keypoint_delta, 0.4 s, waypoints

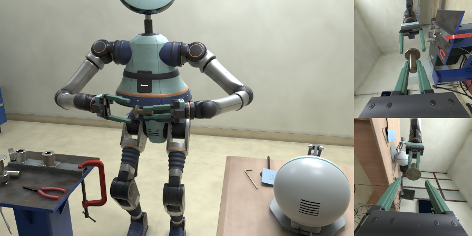R -185 408 1143, 86 0 -51, -1 -100 -1, 68. L -112 407 1124, -99 0 -14, 0 100 -2, 19. Camera 1406, 0 36 93, 100 0 0

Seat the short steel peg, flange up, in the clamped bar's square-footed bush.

R503500500500498499500498501 L497498500500481500500519499
